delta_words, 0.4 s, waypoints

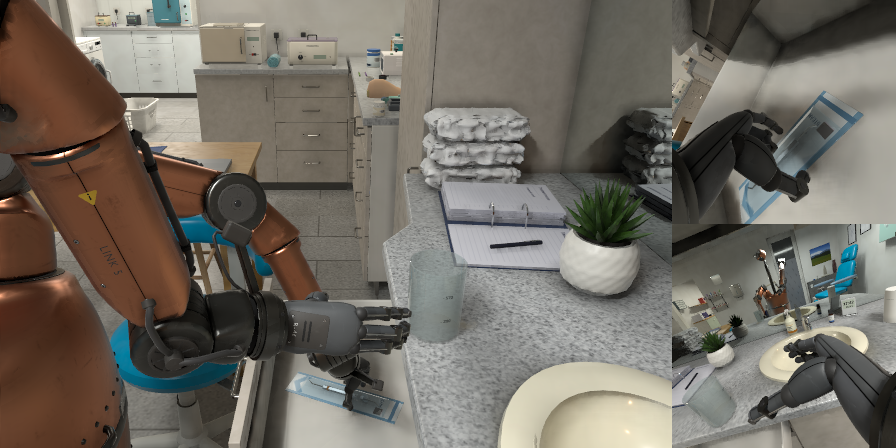R 29 333 506, 42 37 83, 89 -2 -45, 81, tips 13 -10 103, 18 89 104, 3 89 105, -11 90 102. L 43 763 841, -2 100 -2, -39 -3 -92, 41, tips 13 -3 98, 13 -76 99, 5 -36 62, -9 -34 55. Camera 782, 0 41 91, 100 0 0

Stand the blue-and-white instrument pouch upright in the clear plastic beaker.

R right 0 L down 15 near 1 tipaway 0t500500500m500500500r500500501
